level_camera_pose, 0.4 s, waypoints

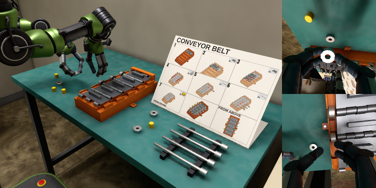R -191 419 929, 1 100 -1, 75 -1 -67, 23, tips 0 -20 146, 12 19 146, -12 19 147. L -297 439 975, 38 82 -44, 69 6 72, 23, tips 0 20 144, 12 -21 146, -12 -21 146. Base. Camera 1379, 0 50 87, 100 0 0
R452605482501600499575499433023t500500500i500500500m500500500 L426610494538582456569506572023t500500500i500500500m500500500 B500500500

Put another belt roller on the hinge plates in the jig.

R433597480462585536564552444027t500498500i500502500m500502500 L426604487553566447563511577009t500488496i500509497m500510497
